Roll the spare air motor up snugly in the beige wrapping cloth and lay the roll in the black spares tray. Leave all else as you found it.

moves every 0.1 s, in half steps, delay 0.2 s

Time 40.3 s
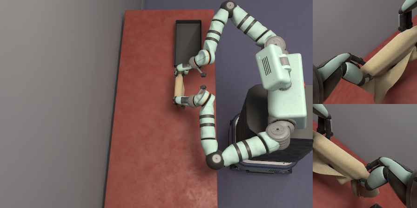C567 R495900462469594484405469505000t515529603i519547604m504536603e566855533 L493900424470594518595530497001t516472604i522448605m504467602e537874341

R499490494 L502490511501502504500
Li495521491m501505497
Rm500492495 L507494505
Ri498481491
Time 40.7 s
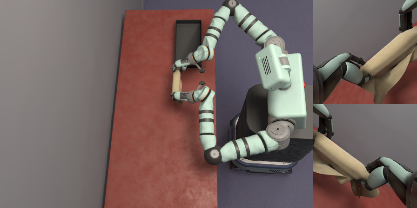C567 R493898464466593484406466503000t515529603i518547605m504536604e568855535 L492898426467593518594534498001t515471604i520448605m504467602e536874343

B500497500
B500488500
B500477499
B499466499
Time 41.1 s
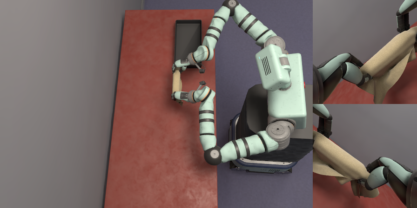C567 R493898465466593484406466503000t515529603i517547605m504536604e568855537 L492898427467593519594534497000t515471604i514449605m504467602e536874345

B499457498
B499449498
B499442498
B499437497
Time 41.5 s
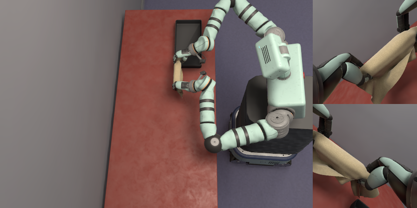C567 R495898484466593484406466504000t515529603i517547605m504536604e570855555 L494898447467593518594534496000t515471604i514449605m504467602e538874364

B499435497
B499435497
B499437498
B499441498
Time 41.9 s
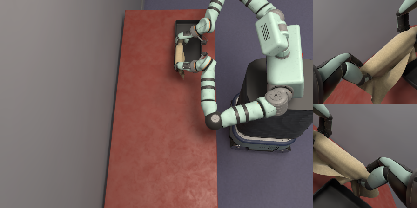C567 R498898510466593484406466504000t515529603i517547605m504536604e573855576 L496898473467593519594534496000t515471604i514449605m504467602e539874385

B499448498
B499456498
B499465498
B500475499
